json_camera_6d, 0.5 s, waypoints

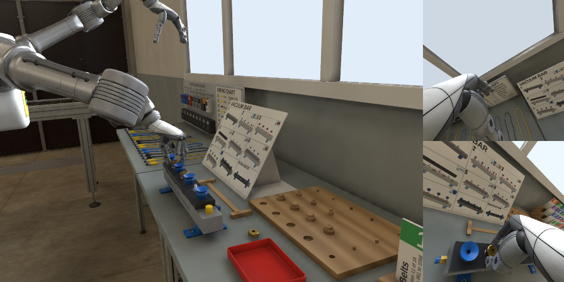R -121 67 1068, 5 97 25, 99 0 -16, 12, tips 15 30 134, 17 69 136, 7 48 70, -11 45 62. L -163 -405 1278, 4 97 24, -84 17 -51, 104, tips 9 10 133, 25 -112 135, 6 -113 135, -11 -113 131. Camera 415, -5 -97 -24
{"right": {"position": [-0.121, 0.067, 1.068], "rotation": [0.155, -0.253, 0.955, 0.987, -0.004, -0.162], "gripper": 0.012, "thumb": [0.015, 0.030, 0.134], "index": [0.017, 0.069, 0.136], "middle": [0.007, 0.048, 0.070], "ring": [-0.011, 0.045, 0.062]}, "left": {"position": [-0.163, -0.405, 1.278], "rotation": [0.539, 0.182, -0.822, -0.841, 0.168, -0.514], "gripper": 0.104, "thumb": [0.009, 0.010, 0.133], "index": [0.025, -0.112, 0.135], "middle": [0.006, -0.113, 0.135], "ring": [-0.011, -0.113, 0.131]}}

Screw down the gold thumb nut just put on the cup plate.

{"right": {"position": [-0.121, 0.067, 1.069], "rotation": [0.486, -0.226, 0.844, 0.873, 0.075, -0.482], "gripper": 0.000, "thumb": [0.015, 0.041, 0.131], "index": [0.018, 0.057, 0.132], "middle": [0.007, 0.048, 0.068], "ring": [-0.011, 0.046, 0.061]}, "left": {"position": [-0.163, -0.405, 1.278], "rotation": [0.539, 0.181, -0.822, -0.841, 0.168, -0.515], "gripper": 0.104, "thumb": [0.009, 0.010, 0.133], "index": [0.025, -0.112, 0.135], "middle": [0.006, -0.113, 0.135], "ring": [-0.011, -0.113, 0.131]}}
